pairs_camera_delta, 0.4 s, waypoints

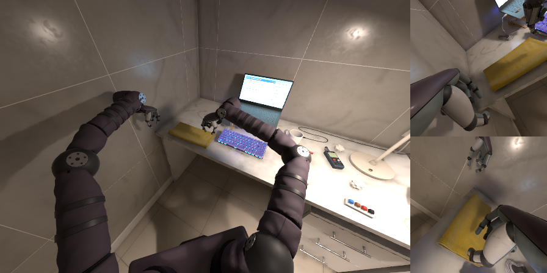R 25 -31 890, -5 72 69, -86 -37 33, 18, tips 15 18 139, 15 66 140, 7 35 80, -9 33 70, -23 31 63. L -321 -75 865, 0 73 68, -43 62 -66, 18, tips 15 -18 140, 15 -66 141, 6 -35 80, -9 -32 70, -23 -32 62. Camera 668, 0 -74 -67

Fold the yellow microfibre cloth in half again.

R: position x=+0 y=+6 z=+4 rotation rx=-0.1 ry=-0.9 rz=-0.7 grip=+2 thumb thumb_x=+0 thumb_y=-2 thumb_z=+0 index index_x=+0 index_y=+3 index_z=+0 middle middle_x=+0 middle_y=+0 middle_z=+0 ring ring_x=+0 ring_y=+0 ring_z=-1 little little_x=+0 little_y=+0 little_z=-1 | L: position x=-1 y=+0 z=-1 rotation rx=-0.4 ry=+0.0 rz=+0.0 grip=+1 thumb thumb_x=+0 thumb_y=+1 thumb_z=+0 index index_x=+0 index_y=+0 index_z=+0 middle middle_x=+0 middle_y=+0 middle_z=+0 ring ring_x=+0 ring_y=+0 ring_z=-1 little little_x=+0 little_y=+0 little_z=+0
